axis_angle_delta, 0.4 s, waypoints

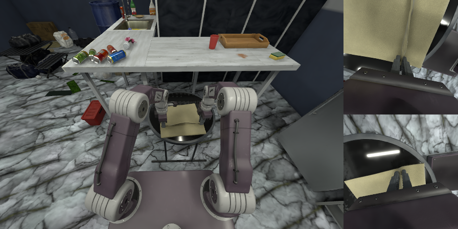R 485 -215 583, -1 0 -100, -100 -10 1, 12. L 465 46 584, 0 0 -100, -100 -9 1, 8. Camera 19 -2 1225, 64 -1 -77, -2 -100 0

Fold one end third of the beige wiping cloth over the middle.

right position: 3.2 0.3 -0.1; rotation: 0.10 -0.92 -0.39 0.7; gripper: 6.8
left position: 3.1 0.2 -0.1; rotation: 0.39 0.01 -0.92 0.6; gripper: 6.3
